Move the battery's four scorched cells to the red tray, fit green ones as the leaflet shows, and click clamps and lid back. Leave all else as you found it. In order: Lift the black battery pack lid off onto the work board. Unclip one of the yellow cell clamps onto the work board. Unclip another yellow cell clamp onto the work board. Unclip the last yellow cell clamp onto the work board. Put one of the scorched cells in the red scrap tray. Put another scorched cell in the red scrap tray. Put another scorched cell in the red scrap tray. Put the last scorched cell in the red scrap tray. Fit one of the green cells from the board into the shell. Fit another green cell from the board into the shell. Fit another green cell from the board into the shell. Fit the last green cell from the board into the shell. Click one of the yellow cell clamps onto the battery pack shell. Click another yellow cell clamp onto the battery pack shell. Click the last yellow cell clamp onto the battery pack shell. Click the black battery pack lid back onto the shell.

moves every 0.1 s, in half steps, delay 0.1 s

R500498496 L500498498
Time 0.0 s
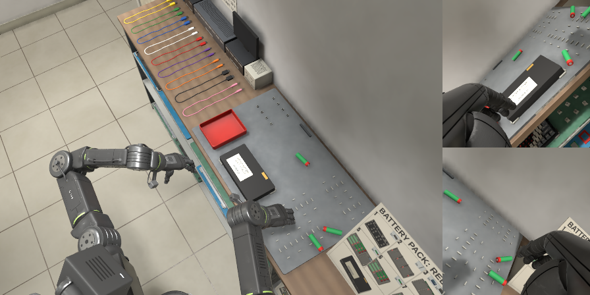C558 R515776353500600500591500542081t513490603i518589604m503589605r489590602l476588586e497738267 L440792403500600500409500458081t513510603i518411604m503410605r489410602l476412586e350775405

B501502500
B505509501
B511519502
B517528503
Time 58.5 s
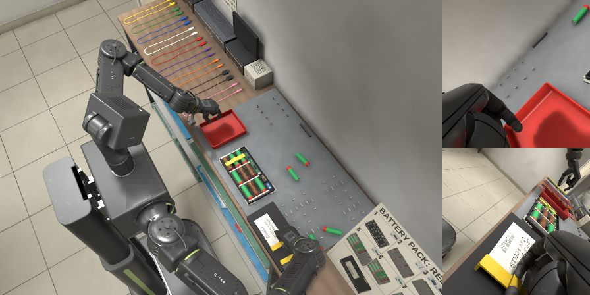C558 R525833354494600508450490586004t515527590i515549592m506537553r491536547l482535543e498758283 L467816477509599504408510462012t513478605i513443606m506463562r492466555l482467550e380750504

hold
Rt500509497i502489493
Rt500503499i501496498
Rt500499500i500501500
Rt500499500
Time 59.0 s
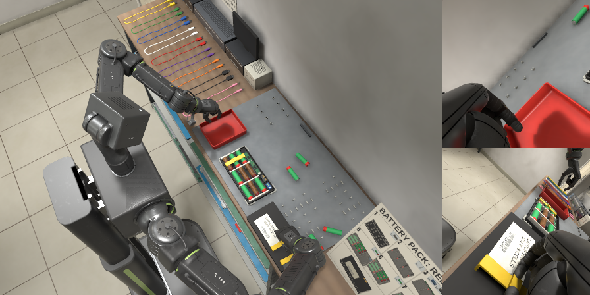C558 R525833355494600508450490586005t515526590i515549592m506537553r491536547l482535543e498758284 L467816477509599504408510462012t513478605i513443606m506463562r492466555l482467550e380750504

Rt500498500i499502500
Rt500497500i500502500
Rt499494499i499507499m500500501r500499501l500499501
Rt499494500i499508499m500499505r500500503l500500502
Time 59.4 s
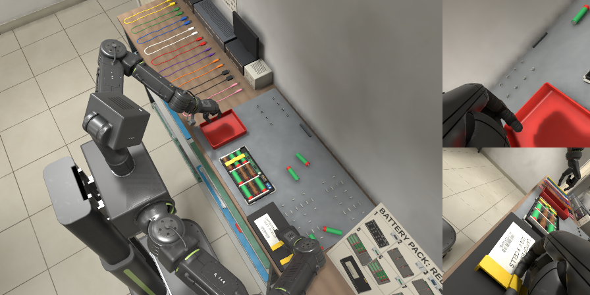C558 R525833355494600508450490586008t515524590i515552592m506537553r491536547l482535543e498758284 L467816477509599504408510462012t513478605i513443606m506463562r492466555l482467550e380750504

Rt499497500i499506499m500498506r500498505l500499503
Rt500500501m500499506r500499503l501498503
Rm500500505r500498503l501498504
Rr500499503
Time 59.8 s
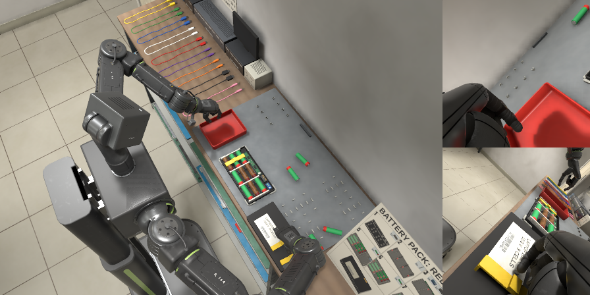C558 R525833355494600508450490586016t514519590i514559591m506536559r492534551l482534546e498758284 L467816477509599504408510462012t513478605i513443606m506463562r492466555l482467550e380750504

R498496500l500500503
R498480498e500488498
R496462500r500500502
R491448513
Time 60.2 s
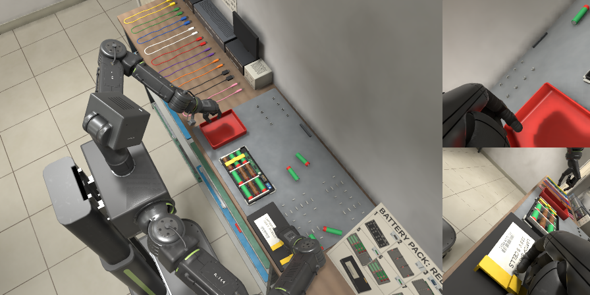C558 R525832355494600508450490586016t514520591i514559591m506536562r492533554l482533549e498758284 L467816477509599504408510462012t513478605i513443606m506463562r492466555l482467550e380750504

R482446533
R467454569
R453468600500500498500
R441480625e544500555
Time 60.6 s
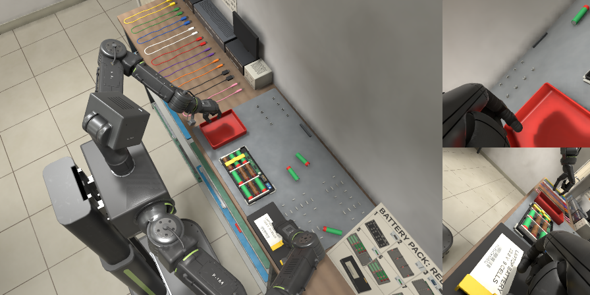C558 R523825359495600508450490586016t514520591i514559591m506536562r492533556l482533550e498756283 L467816477509599504408510462012t513478605i513443606m506463562r492466555l482467550e380749504

R434490639500502498500e554500572
R429494646500502498500
R425496648498502498500
R425498650
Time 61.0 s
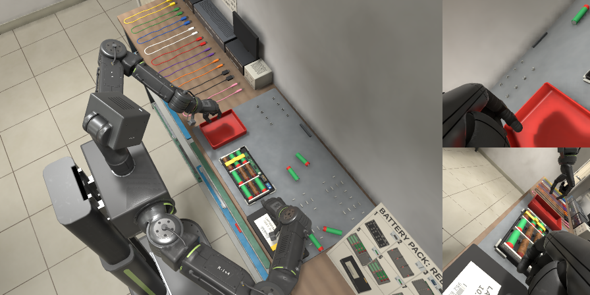C558 R515822379496600507450492586016t514520591i514559591m506536562r492533556l482533550e505756293 L467816477509599504408510462012t513478605i513443606m506463562r492466555l482467550e380750504

R425498650500502498500e554498626
R425498650500502498500e549490641
R425498650
R427498648500502498500
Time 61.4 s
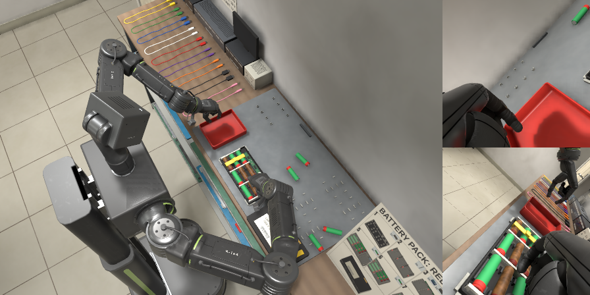C558 R504822402496600505451494587016t514520591i514559591m506536562r492533556l482533550e514755311 L467816477509599504408510462012t513478605i513443606m506463562r492466555l482467550e380749504

R429498648500502496500
R432500640e504490652
R439502627500502496500
R451510600
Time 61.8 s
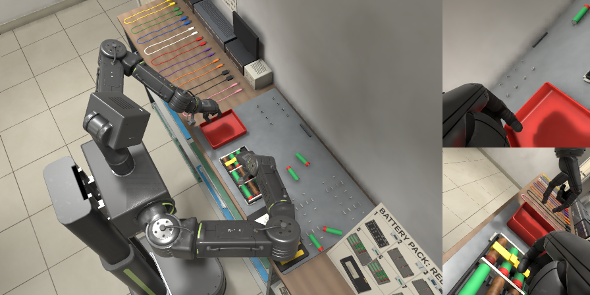C558 R493822425497600504451495587016t514520591i514559591m506536562r492533556l482533550e518754335 L467816478509599504408510462012t513478605i513443606m506463562r492466555l482467550e380750504

R465520571
R479526542502502500500
R489528519
R496524506
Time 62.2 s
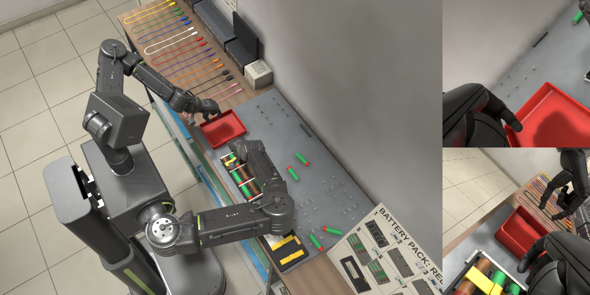C558 R487825439498600503452496587016t514520591i514559591m506536562r492533556l482533550e516755350 L467816478509599504408510462012t513478605i513443606m506463562r492466555l482467550e380750504

R498518500
hold
hold
R500502498
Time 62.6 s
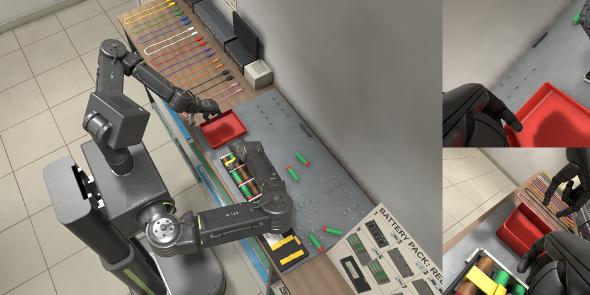C558 R487828440498600504452496588016t514520591i514559591m506536562r492533556l482533550e516757352 L467816478509599504408510462012t513478605i513443606m506463562r492466555l482467550e380750504

hold
hold
hold
hold
R498498498
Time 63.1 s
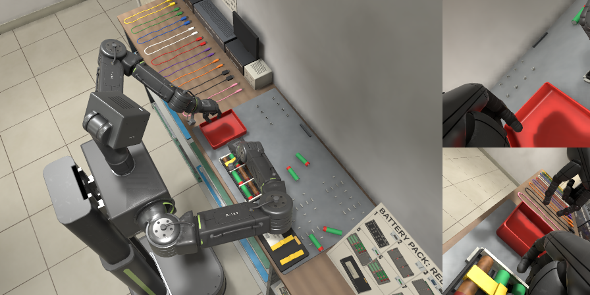C558 R487828440498600504452496588016t514520591i514559591m506536562r492533556l482533550e516758352 L467816478509599504408510462012t513478605i513443606m506463562r492466555l482467550e380750504

R498504498
R500518496
R500530496
R502538494
R500532496
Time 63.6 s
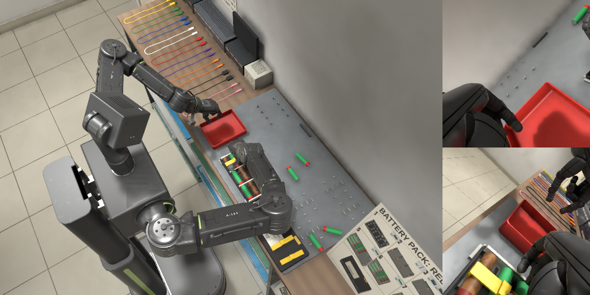C558 R487831440498600504452496588016t514520591i514559591m506536562r492533556l482533550e515759352 L467816478509599504408510462012t513478605i513443606m506463562r492466555l482467550e380750504

R500520496
hold
hold
hold
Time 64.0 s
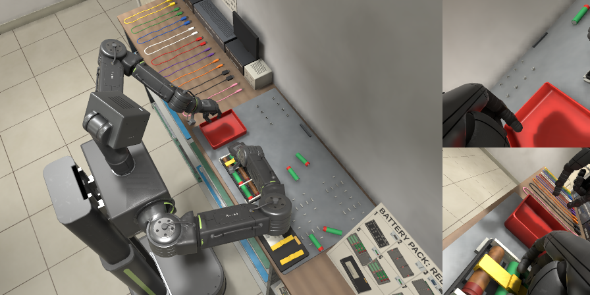C558 R487835440498600504452496588016t514520591i514559591m506536562r492533556l482533550e515762352 L467816478509599504408510462012t513478605i513443606m506463562r492466555l482467550e380750504

hold
R500500498
Rt500503500i500498500
Rt500505500i500495500
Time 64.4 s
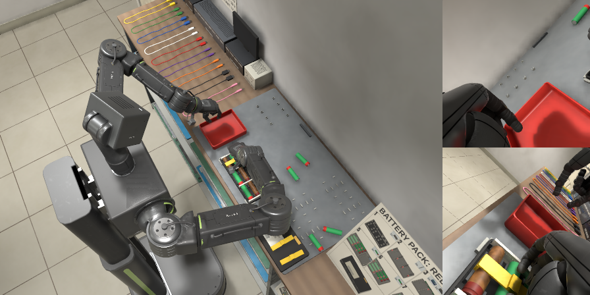C558 R487835440498600504452496588015t514520591i514559591m506536562r492533556l482533550e515762352 L467816478509599504408510462012t513478605i513443606m506463562r492466555l482467550e380750504

hold
Ri500495500
Ri501495500
hold
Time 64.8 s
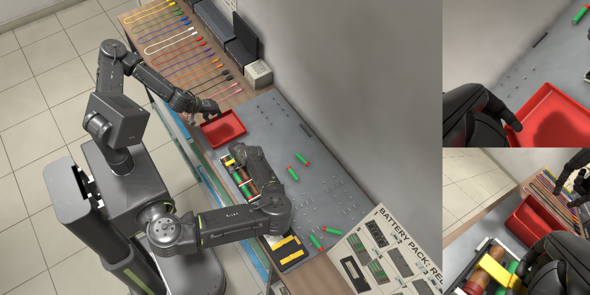C558 R487835440498600504452496588008t514524591i515554591m506536562r492533556l482533550e515762352 L467816478509599504408510462012t513478605i513443606m506463562r492466555l482467550e380750504

Rt500496500i500495500
Ri500495500
Rt501503498i501496498r500500499
Rt501510496i501492495m500500498r500500498l500500498
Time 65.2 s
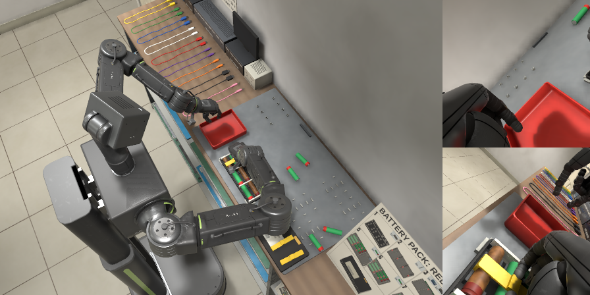C558 R487835440498600504452496588009t514522590i515550592m506536562r492533556l482533550e515762352 L467816478509599504408510462012t513478605i513443606m506463562r492466555l482467550e380750504

R500500496t502515494i503489492m500500497r500500497l501500498
Ri502489493
Rt502513495i503487493m500500497r500500498l501501498
Rt501513495m500500497r500500498
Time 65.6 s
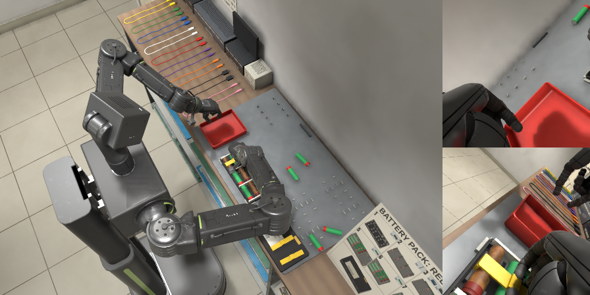C558 R487835440498600504452496588005t515525590i515550591m506536559r492533553l483533548e515762352 L467816478509599504408510462012t513478605i513443606m506463562r492466555l482467550e380750504

Rr500500498l500500498
Ri503487492m500500497r500500498l500500498
hold
Rm500500497r500500498l500500498
R498498496
R498496496e500492504
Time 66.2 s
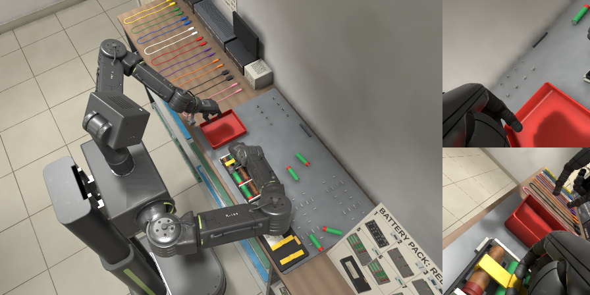C558 R487835440498600504452496588005t514526590i515550592m506536555r492533550l482534545e515762352 L467816478509599504408510462012t513478605i513443606m506463562r492466555l482467550e380750504

Rm500501499r500501498l500501499
R498494498
R498494498
hold
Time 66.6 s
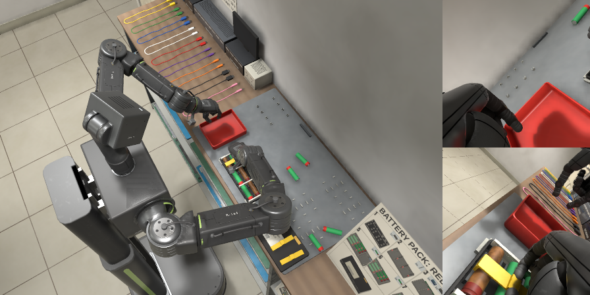C558 R487834440498600504452496588005t514526590i515550592m506537553r492534548l482534544e515761353 L467816478509599504408510462012t513478605i513443606m506463562r492466555l482467550e380749504

R500490498
R500480498t502513493r500501500l500501499
R500468496
R500464496
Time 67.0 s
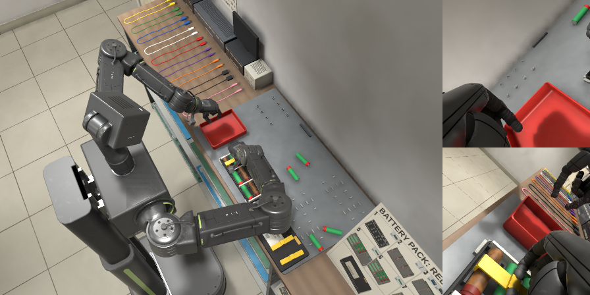C558 R487833440498600504452496588005t514526590i515550592m506537553r492534548l482535543e515760353 L467816478509599504408510462012t513478605i513443606m506463562r492466555l482467550e380749504

R498466496
R498476498t501513494r499501499
hold
R500492498
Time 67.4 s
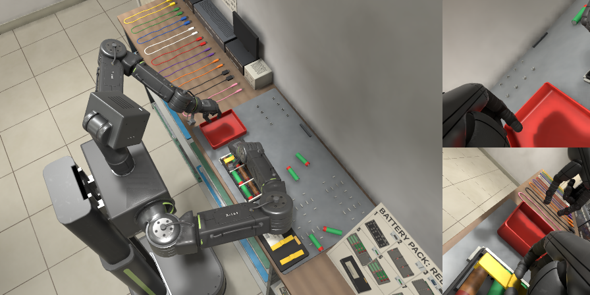C558 R487828440498600504452496588005t515526590i515550592m506537553r492535547l482535542e516757352 L467816478509599504408510462012t513478605i513443606m506463562r492466555l482467550e380749504

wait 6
R500500496
hold
hold
R504492480
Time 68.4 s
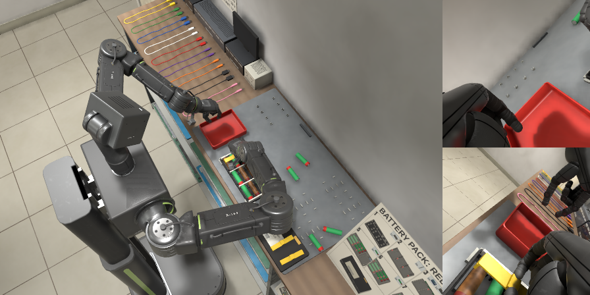C558 R487828440498600504452496588005t515526590i515550592m506537553r491536547l482535542e516757351 L467816478509599504408510462012t513478605i513443606m506463562r492466555l482467550e380749504

R513488461
R525488432
R537492405502498498500e513488405
R547496380e509492377
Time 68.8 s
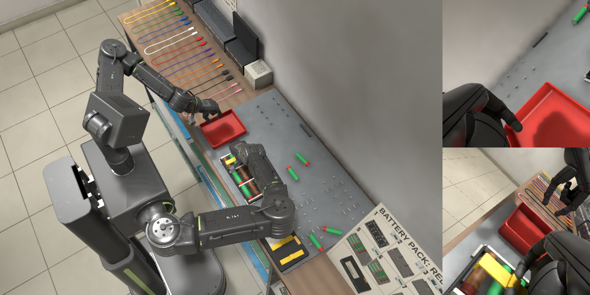C558 R489826435498600504452496588005t515526590i515550592m506537553r491536547l482535542e517756347 L467816478509599504408510462012t513478605i513443606m506463562r492466555l482467550e380749504

R554496364502496500500e499500360
R557496353502496500500e488502348
R558498345502496500500e474508342
R558500343502496500500e462506344
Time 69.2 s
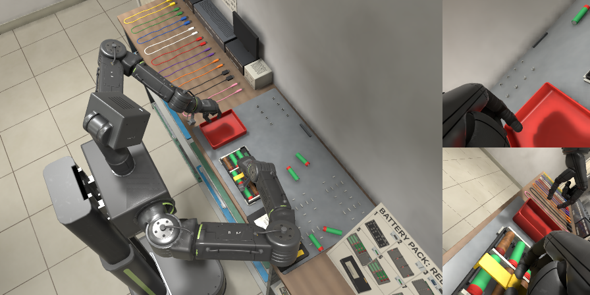C558 R497826416499600506451495587005t515526590i515550592m506537553r491536547l482535542e517755326 L467816478509599504408510462012t513478605i513443606m506463562r492466555l482467550e380750504

R557502347502496500500e453506355
R552512364502496500500
R543524384t500513493
R528536422
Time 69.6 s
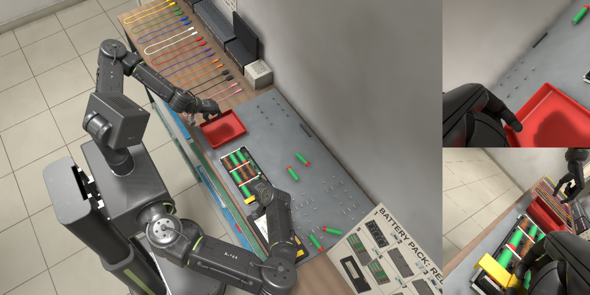C558 R505826393500600508449493586005t515526590i515550592m506537553r491536547l482535542e511756303 L467816477509599504408510462012t513478605i513443606m506463562r492466555l482467550e380750504

R517540455
R506532479
hold
hold
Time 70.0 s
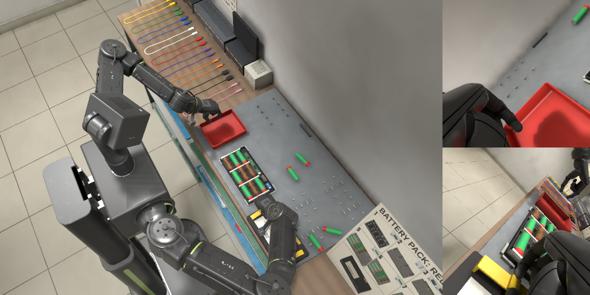C558 R509832383499600508449493586005t514526590i515550592m506537553r491536547l482535542e507759296 L467816477509599504408510462012t513478605i513443606m506463562r492466555l482467550e380750504

hold
hold
hold
hold
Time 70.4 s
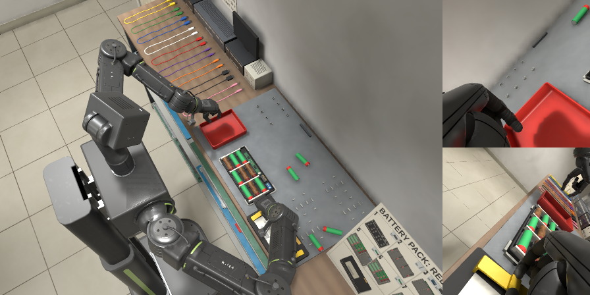C558 R509832383499600508449493586005t514526590i515550592m506537553r491536547l482535542e507759296 L467816477509599504408510462012t513478605i513443606m506463562r492466555l482467550e380750504

R498500500
hold
hold
R498500500t500507497i501493496 L510502477500498500500t500497499i500504499
Rt500500501i500499500 L524504450498496502500t501490498i502511497m500500499r500500499l500500499
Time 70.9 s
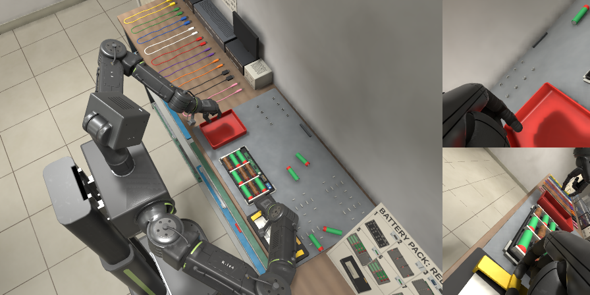C558 R509832383499600508449493586005t514526590i515550592m506537553r491536547l482535542e507759296 L467816477509599504408510462012t513478605i513443606m506463562r492466555l482467550e380750504

R498500500t500499500i500501500 L542510417498494504500t500497499i500504499m499500500r500500501l501500500e625496507
R498496500t500498500i500502500 L556514389498494506500t501490497i501510497m500500499r500500499l500500499e666498497
R498482498t500497500i500503500 L568514368498492506500t500504501i499495501m500500501r500500501l500500501e695504479
R500464496t500497500i500503500 L575516354496492506500m500500501e709508456
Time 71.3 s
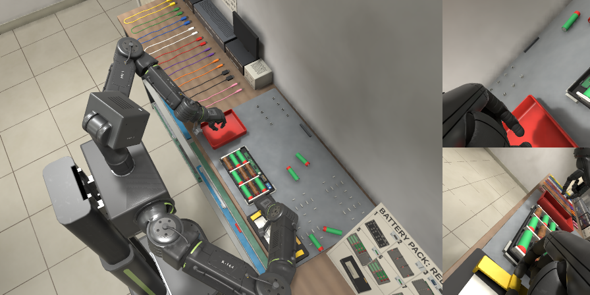C558 R509832383499600507449493586008t514524590i515552592m506537553r491536547l482535542e507759297 L473818465507600504409508459000t513470603i514453603m505463561r492466555l482467549e395749505

R507444489t500494500i499507499m500499504r500500502l500499503e495488492 L579516346494492506500t499506502i499493502e719494425
R517432481500504498500t500497500m500500505r500499503l500499502e488470475 L580518345494492506500e719468393
R524438472495526492500m499500506r500498506l501498505 L575516352496492506500e699448375
R528448468489552487500m499500505l500499502 L568516366498492506500e668444365
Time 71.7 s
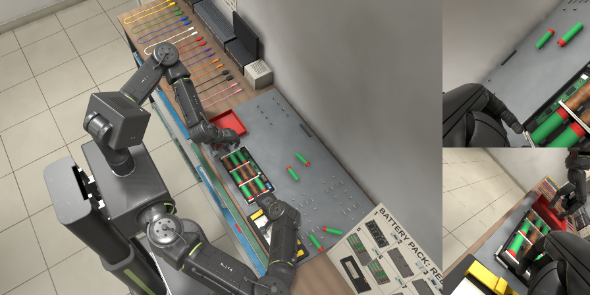C558 R511824382500600507450494586016t513519590i514558591m506537556r491535549l481534544e506757294 L486821442503600501411503455008t513476604i513446605m505463563r492466556l482467550e428749495

R526466468483574483500m500500505r500500503l501498503 L550520394498494504500e623456380
R524474474479588484500r500501503l501499502 L536526425498496502500e583480407
R524478478481594487500m500500502r500500502l501499502 L519530456
R527480480487600491500 L508528479
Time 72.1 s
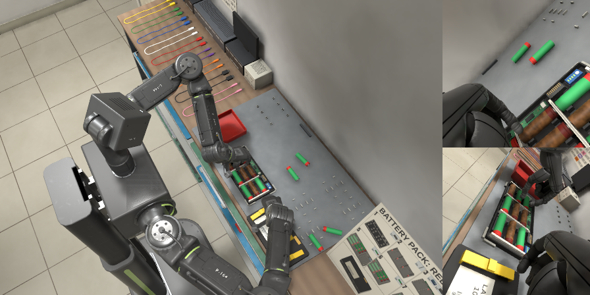C558 R515819376509600496485506599016t513519591i514559591m506537562r491534554l482532548e502751288 L494825425500600501412500452009t512476604i513446605m505463563r492466556l482467550e450741476

R532482475498602496500r500500501l500500501 L500524494
R536484469508602499500r500500501 L498518498
R537486463520600500500
R535486459526596498500l500501501
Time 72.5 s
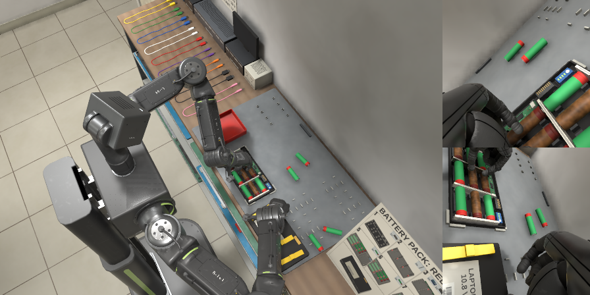C558 R520817372506599490537507592016t513519591i514559591m505537562r491534555l482532549e499750284 L495829424500600500412500452009t512476604i513446605m505463563r492466556l482467550e453743473

R533488463530586496500
R528492468528574494500
R520498476521554492500
R513506483514538493500
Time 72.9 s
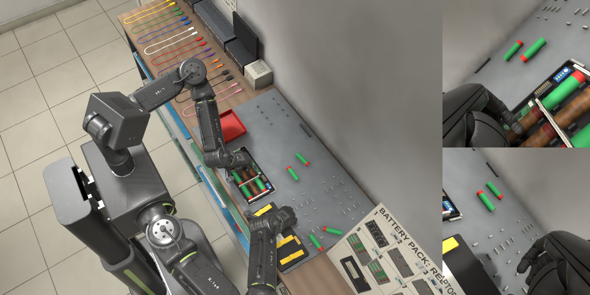C558 R526815366506600502574494567016t513519591i514559591m505537562r491534556l482533550e493752278 L495829424500600500412500452009t512476604i513446605m505463563r492466556l482467550e454744473

R505506492508522495500
hold
hold
hold
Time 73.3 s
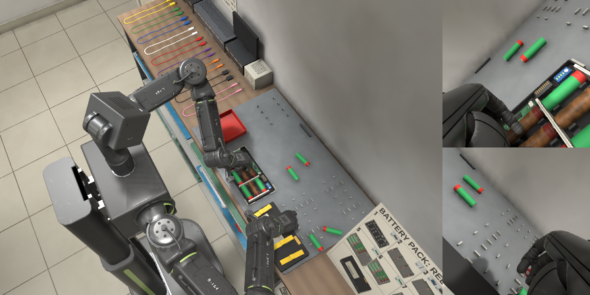C558 R527816365509599506582490556016t513519591i514559591m505537562r491534556l482533550e492753277 L495829424500600500412500452009t512476604i513446605m505463563r492466556l482467550e454744473

hold
hold
hold
hold
R496500502 L496500502
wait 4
L498510500
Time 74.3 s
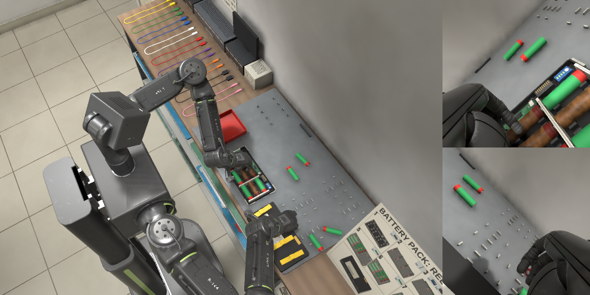C558 R527816365509599506582490556016t513519591i514559591m505537562r491534556l482533550e492753277 L495829424500600500412500452009t512476604i513446605m505463563r492466556l482467550e453744473

L498524500
L498534500
L496536500500498498500
L496526500
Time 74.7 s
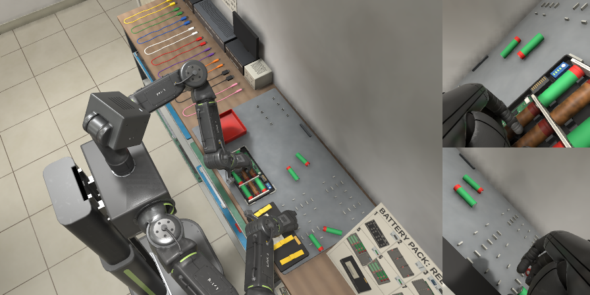C558 R527816365509599506582490556016t513519591i514559591m505537562r491534556l482533550e492753277 L495833424500600500412500452009t512476604i513446605m505463563r492466556l482467550e454746473

hold
hold
Lt500502501
R498498500 Lt500503501
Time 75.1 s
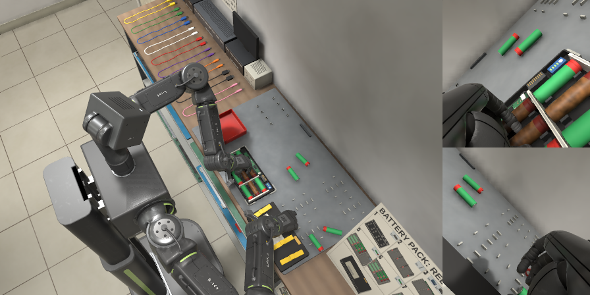C558 R527816365509599506582490556016t513519591i514559591m505537562r491534556l482533550e492753277 L495835424501600500413501451007t512474604i513445605m505463563r492466556l482467550e454749472

Lt500504501
hold
hold
Lt501505500
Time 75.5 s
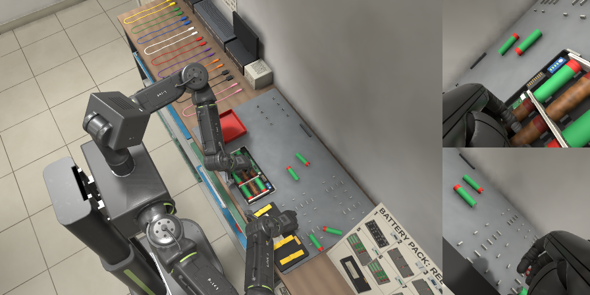C558 R527816365509599506582490556016t513519591i514559591m505537562r491534556l482533550e492753277 L495835424501600500413501451007t512474604i513446605m505463563r492466556l482467550e454749472

Lt500504500
Lt500497499i500504499m500500499r500500499
Lt501492499i501508498m500500497r500500498l501500498
Lt501488497i502511496r500500497
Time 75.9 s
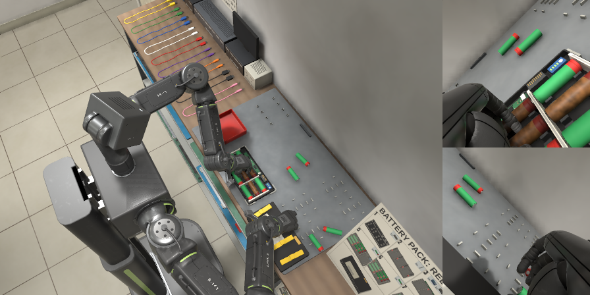C558 R527816365509599506582490556016t513519591i514559591m505537562r491534556l482533550e492753277 L495835424501600500413501451006t512473604i513446605m505463562r492466555l482467550e454749472

Lt501489497m500500497
L498502502i502511497m500500497r500500498l501500498
Lr500500498
Lm500500497r500500498l500500498
